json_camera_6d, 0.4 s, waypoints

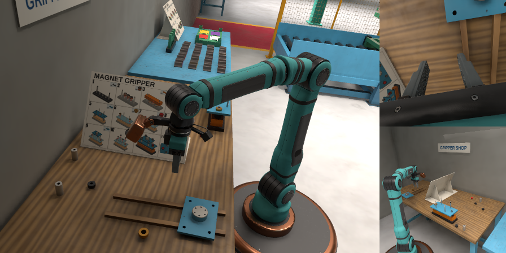R -42 118 979, -11 84 53, -10 52 -85, 48. Base. Camera 745, 11 -85 -52
{"arm": {"position": [-0.042, 0.118, 0.979], "rotation": [0.989, 0.142, -0.025, -0.096, 0.517, -0.851], "gripper": 0.048}, "base": [0.000, 0.000, 0.000]}

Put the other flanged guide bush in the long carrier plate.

{"arm": {"position": [-0.112, 0.240, 0.861], "rotation": [0.992, 0.126, -0.002, -0.067, 0.514, -0.855], "gripper": 0.048}, "base": [0.000, 0.000, 0.000]}
